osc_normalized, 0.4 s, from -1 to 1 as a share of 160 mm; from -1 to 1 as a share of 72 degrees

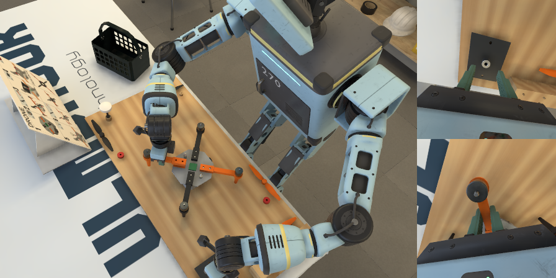R 515 -107 843, 0 0 -100, -71 -70 0, 17. L 576 325 842, -1 0 -100, -100 0 1, 48. Base. Camera 815 453 1946, -37 -41 -83, -81 59 7

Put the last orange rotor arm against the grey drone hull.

[-0.001, -0.004, -0.054, 0.000, 0.000, 0.004, 1.00, 0.000, 0.000, 0.000, 0.000, 0.000, 0.000, 0.12, 0.000, 0.000, 0.000]
